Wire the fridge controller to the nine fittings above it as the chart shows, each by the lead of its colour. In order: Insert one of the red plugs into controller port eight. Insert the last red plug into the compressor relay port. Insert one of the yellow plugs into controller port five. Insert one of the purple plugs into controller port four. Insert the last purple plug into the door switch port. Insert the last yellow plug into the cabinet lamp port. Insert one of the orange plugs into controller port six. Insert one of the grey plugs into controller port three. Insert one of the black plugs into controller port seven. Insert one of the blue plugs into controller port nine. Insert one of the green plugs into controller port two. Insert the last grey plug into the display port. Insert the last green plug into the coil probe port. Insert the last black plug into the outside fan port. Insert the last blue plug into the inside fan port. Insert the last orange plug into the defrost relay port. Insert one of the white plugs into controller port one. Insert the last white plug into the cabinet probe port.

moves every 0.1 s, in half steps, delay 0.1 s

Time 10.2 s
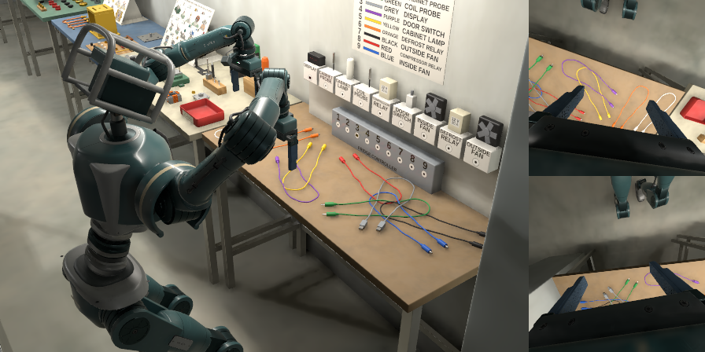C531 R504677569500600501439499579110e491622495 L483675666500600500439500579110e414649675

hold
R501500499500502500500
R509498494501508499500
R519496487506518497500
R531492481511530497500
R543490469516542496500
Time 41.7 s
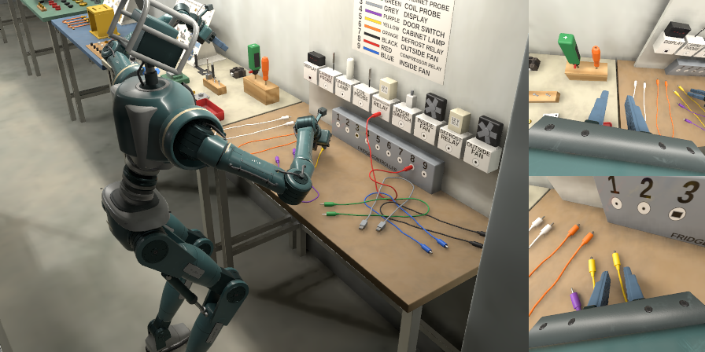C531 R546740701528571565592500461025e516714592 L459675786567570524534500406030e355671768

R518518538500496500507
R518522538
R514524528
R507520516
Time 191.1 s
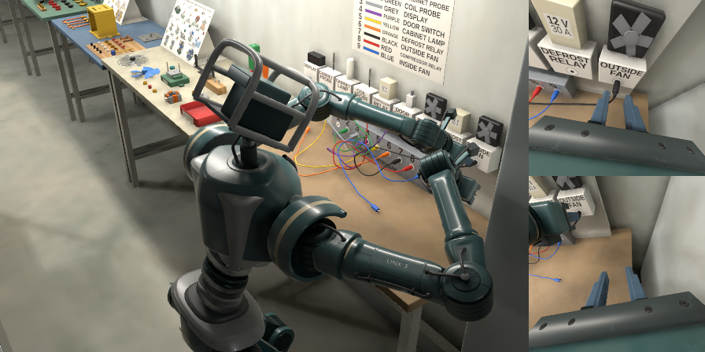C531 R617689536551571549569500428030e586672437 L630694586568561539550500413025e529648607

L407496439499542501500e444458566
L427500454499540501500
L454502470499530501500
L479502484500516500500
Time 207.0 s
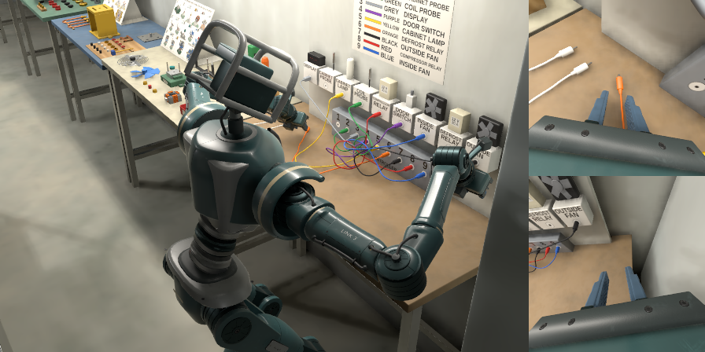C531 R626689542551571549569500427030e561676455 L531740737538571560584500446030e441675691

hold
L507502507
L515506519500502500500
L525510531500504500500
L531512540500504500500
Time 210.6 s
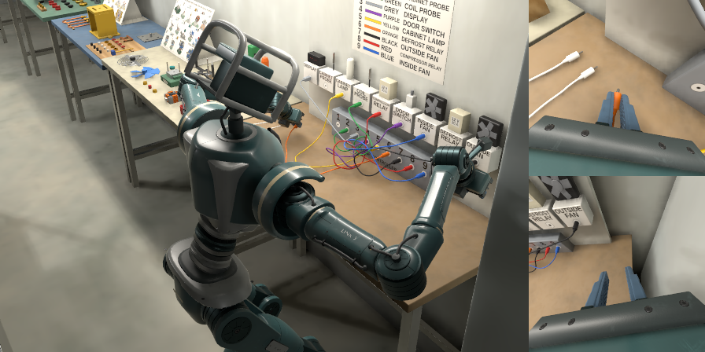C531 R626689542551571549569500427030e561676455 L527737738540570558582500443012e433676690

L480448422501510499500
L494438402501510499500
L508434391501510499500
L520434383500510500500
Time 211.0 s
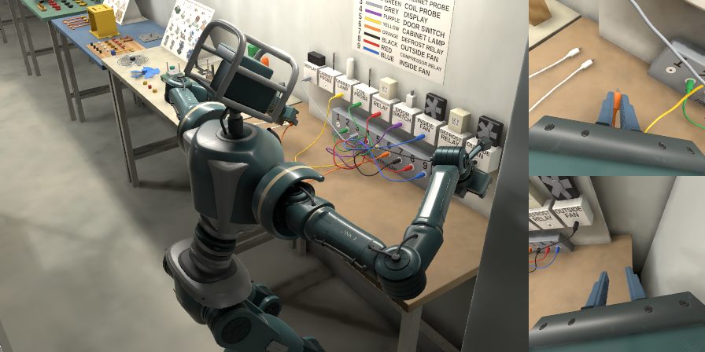C531 R626689542551571549569500427030e561676455 L523727723545569557579500438012e424677687

L530440382499510501500e525476509
L542448383499512501500e555460516
L554452383500512500500e576456521
L564460385500512500500e597448520
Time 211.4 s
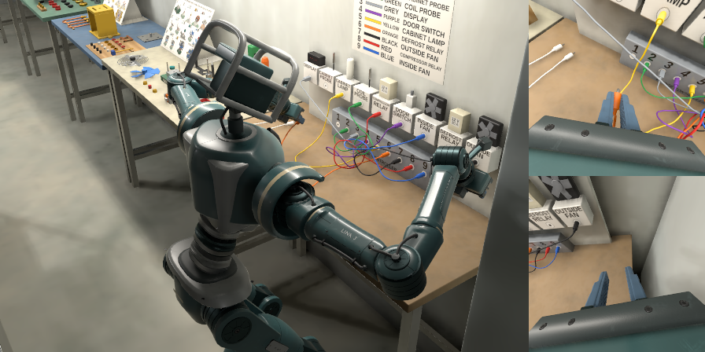C531 R626689542551571549569500427030e561676455 L529714698549569553574500432012e429672688

L571466386499514501500e613442513
L573468386499516501500e619442501
L575470388500516500500e622448490
L578474388499520499500e618450477
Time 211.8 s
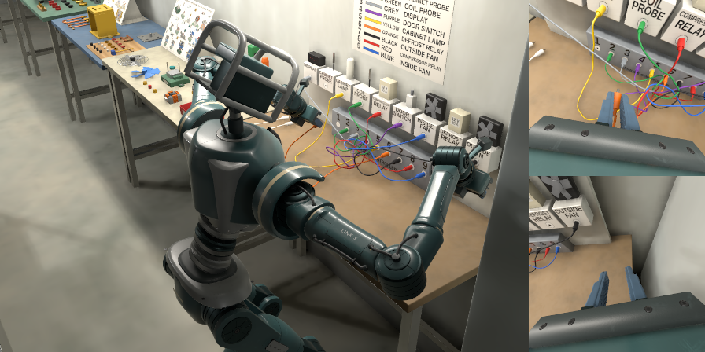C531 R626689542551571549569500427030e561676455 L543706674554569548566500425012e452661691

L579478389499524499500
L581480391500524500500
L585482392500524500500
L592486399499520499500e602482447
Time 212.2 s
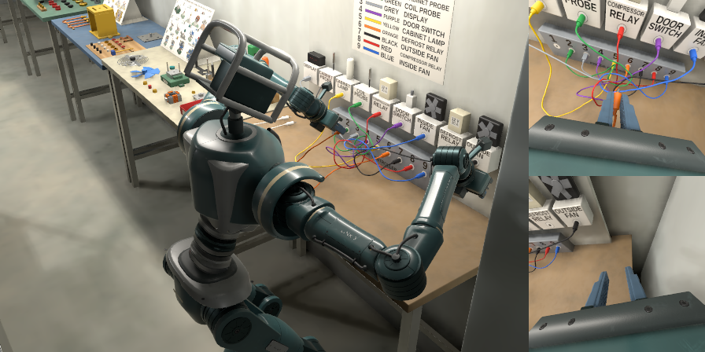C531 R626689542551571549569500427030e561676455 L562701646561569538552501415012e483651682

L599488406499516499500e600482436
L603490414500510500500e598490429
L607490418501506499500e594500422
L610492421500504497500e587506415
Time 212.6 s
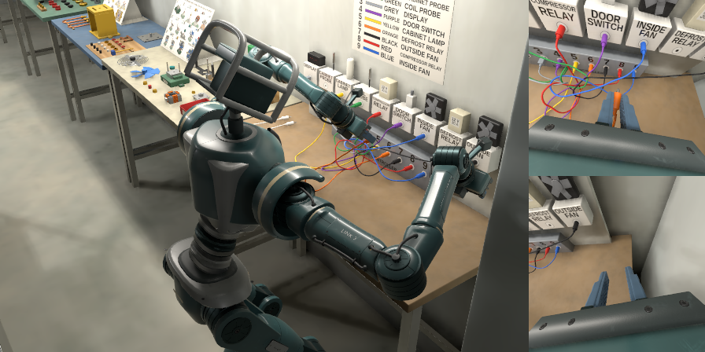C531 R626689542551571549569500427030e561676455 L583698626564570532544500410012e505648666

L608494428e579512412
L605496442500498497500
L602500462501494499500
L595508486501488499500
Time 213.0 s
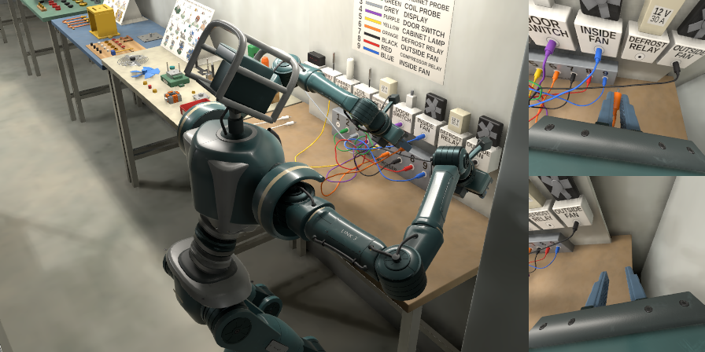C531 R626689542551571549569500427030e561676455 L603697612565569531543500410012e517651651

L586512505500484497500
L571514518500488497500
L551514523501492499500
L532510522
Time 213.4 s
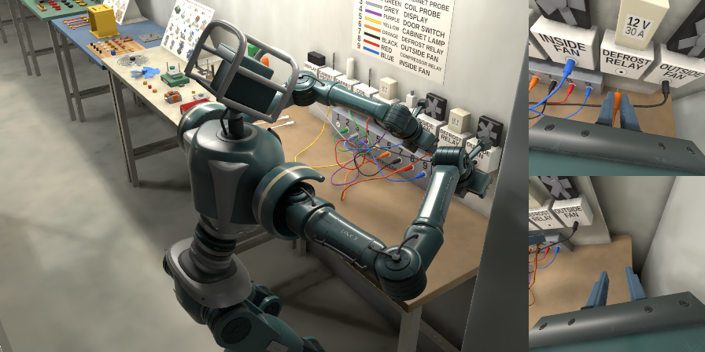C531 R626689542551571549569500427030e561676455 L622700611562569537552500414012e527659633

L517504514
L507502507
hold
L500500503
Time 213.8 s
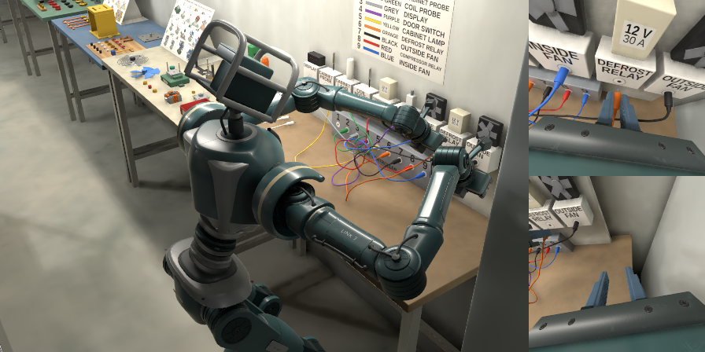C531 R626689542551571549569500427030e561676455 L625701613562569538553500415012e528660632

hold
hold
hold
L508500506
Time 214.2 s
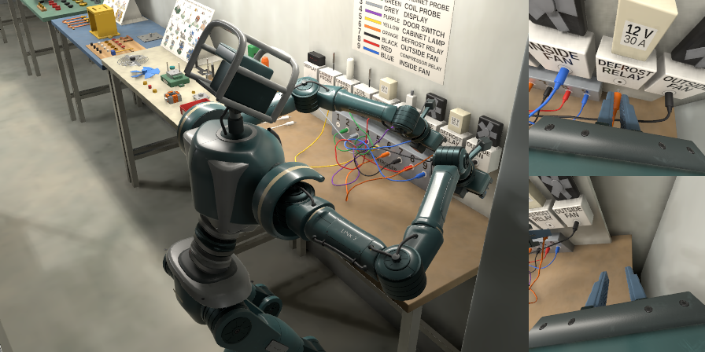C531 R626689542551571549569500427030e561676455 L625701613562569538553500415012e528660632

L514500511499498501500
L514502511
L513500510
L513498507
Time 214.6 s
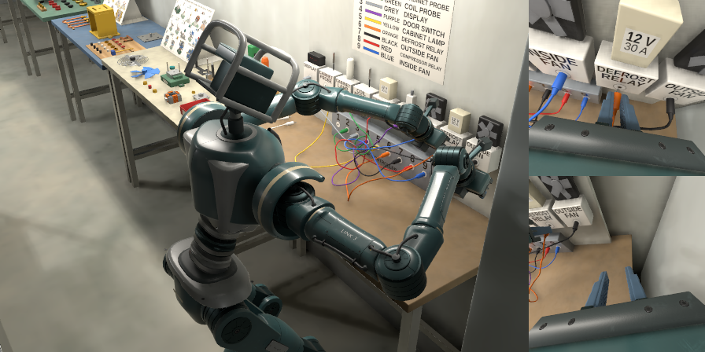C531 R626689542551571549569500427030e561676455 L628701615561570538554500416012e528662630

L514500509
L515500513
L517500514
L517500514
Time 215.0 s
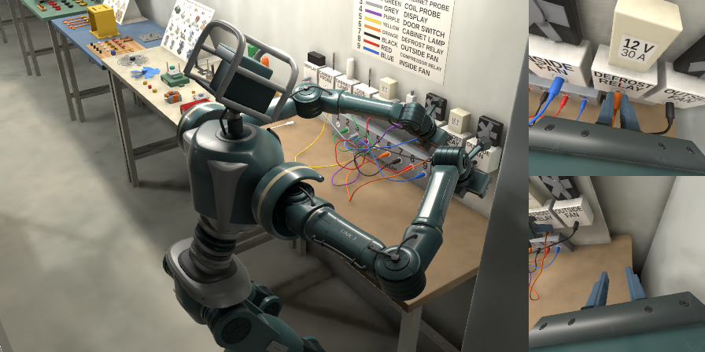C531 R626689542551570549569500427030e561676455 L630701616560570538553500415012e529663627

hold
hold
hold
L503500506
L499500504
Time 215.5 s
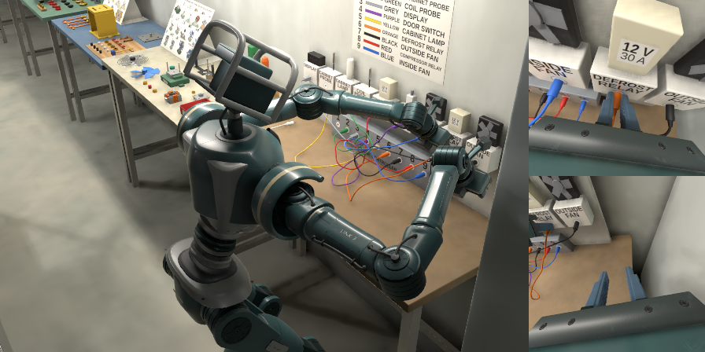C531 R626689542551570549569500427030e561676455 L630701616560570538553500415012e529664627

L497500503
hold
hold
L499500501501498501514
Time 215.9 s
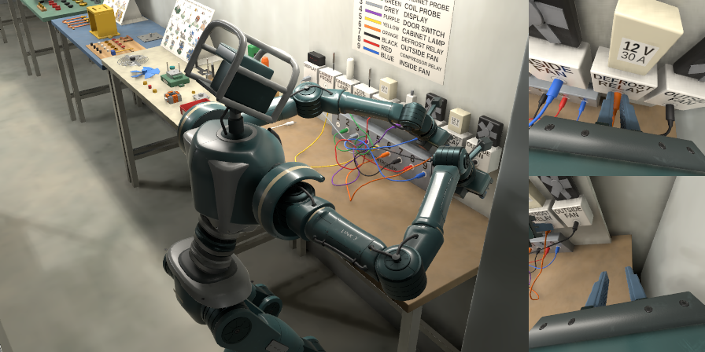C531 R626689542551571549569500427030e561676455 L630701616561569538553499415012e529663628

L499500501501498501513
L499500499500500500500
hold
L499498501
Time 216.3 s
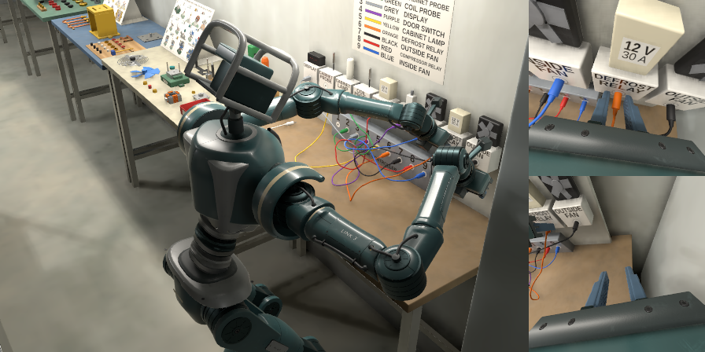C531 R626689542551571549569500427030e561676455 L630701616561570538553500415025e529663628

L494492497
L486484491
L468474478
L448468470
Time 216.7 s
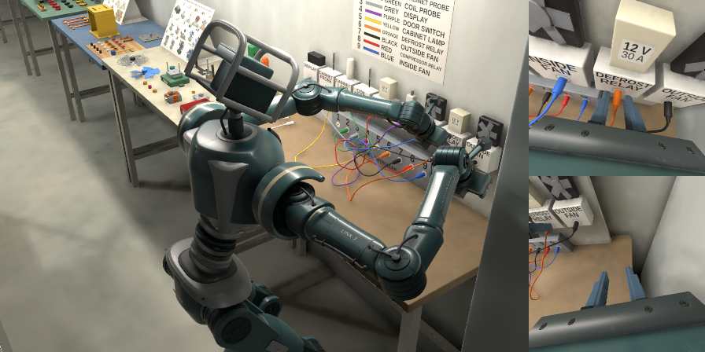C531 R626689542551571549569500427030e561676455 L628699615561570538553500416025e528661629

L424474468
L407484476
L395496507500502500500
L393504540499504501500e444468594
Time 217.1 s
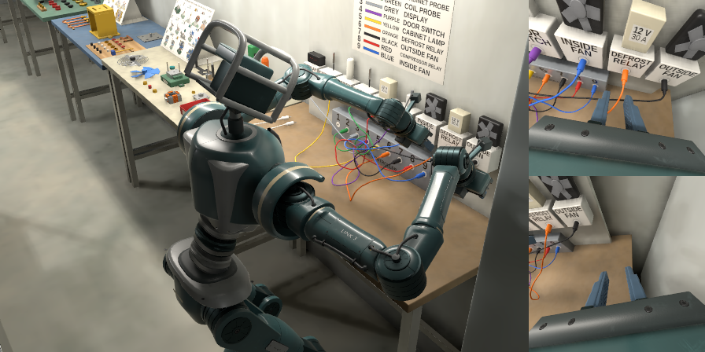C531 R626689542551571549569500427030e561676455 L611694609561569538553500415025e523653639

L389510567499504501500e429474605
L392512578e421486602
L393512582500504503500e411496601
L392514584500504503500e401498594
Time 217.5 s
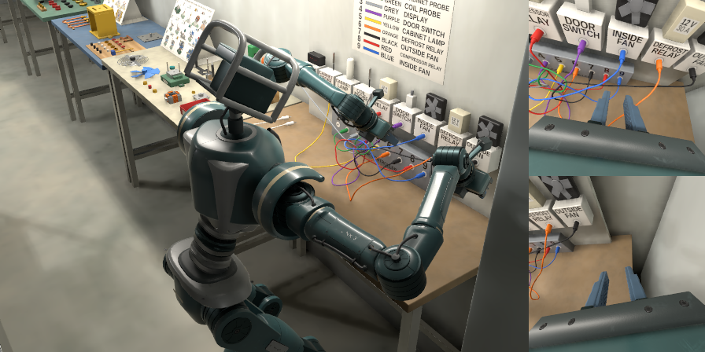C531 R626689542551571549569500427030e561676455 L588696624563569536551499414025e509648660

L394514586
L399516588
L406518595500494503500
L412522605501490501500e381532558
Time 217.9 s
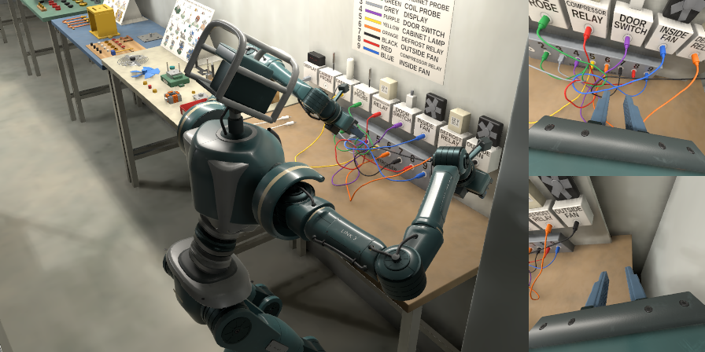C531 R626689542551571549569500427030e561676455 L563699645562569536550500414025e481651683

L419524609500488500500e378536544
L421524611500486500500e371540534
L421522611501486501500e372546521
L421524611500488503500e370554510
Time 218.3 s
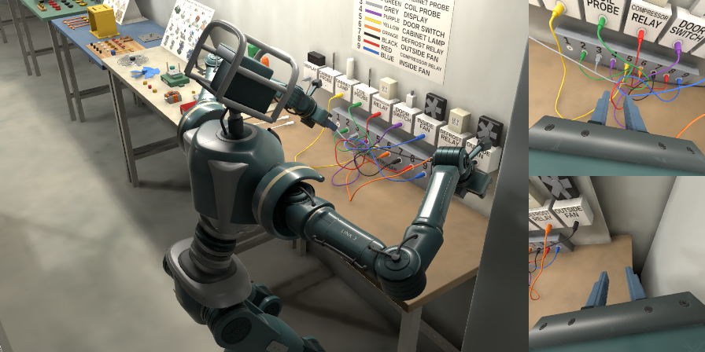C531 R626689542551571549569500427030e561676455 L546704669559569542558500419025e453660690

L421526608e369560494
L418530608500500500500e359568479
L417530604500510500500
L415532599501520501500
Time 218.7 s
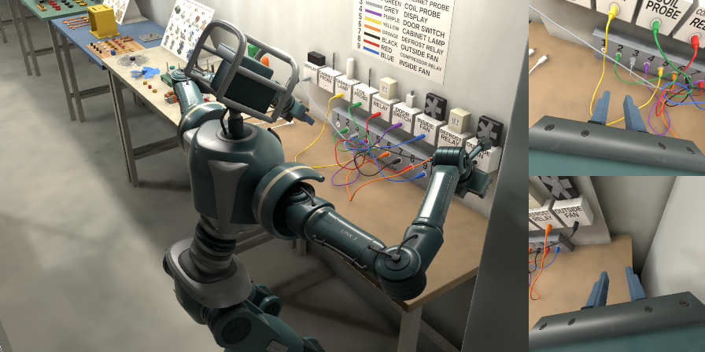C531 R626689542551571549569500427030e561676455 L530710692559570541557499418025e424674686

L417536598500524503500
L420536601500524503500
L432534608501520501500e452532463
L443534617501518501500e482516484
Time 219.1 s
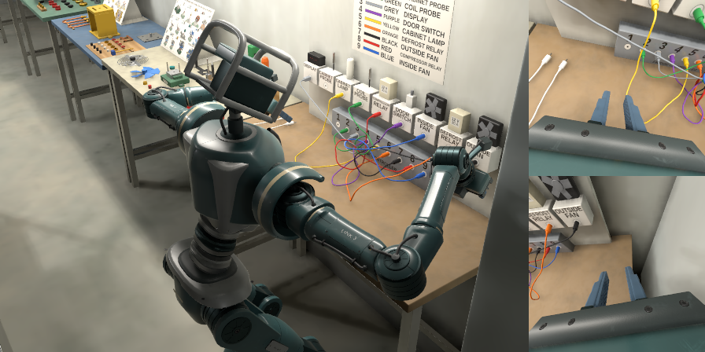C531 R626689542551571549569500427030e561676455 L513718714564571530543500410025e406685676

L459534621501514501500e510500507
L469536623501508501500
L476536621501506501500
L483540614501506501500
